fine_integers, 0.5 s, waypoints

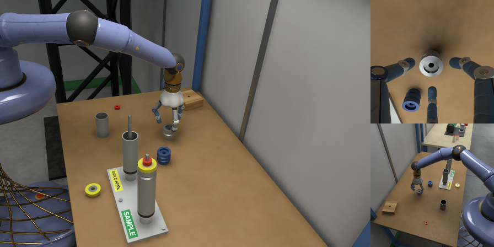R 615 -184 77, 1 0 -100, 83 -56 0, 69, tips 0 -42 147, 37 21 147, -36 21 147. Base. Camera 212 -1103 791, 37 72 -58, 91 -40 9
61511,-18405,7677,-27718,-14765,-116,6882,0,-4243,14658,3696,2127,14676,-3649,2111,14657,0,0,0

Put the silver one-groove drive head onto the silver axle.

61353,-18275,4360,-27715,-14764,-104,6833,0,-4103,14659,3558,2087,14678,-3558,2062,14656,11,15,-1
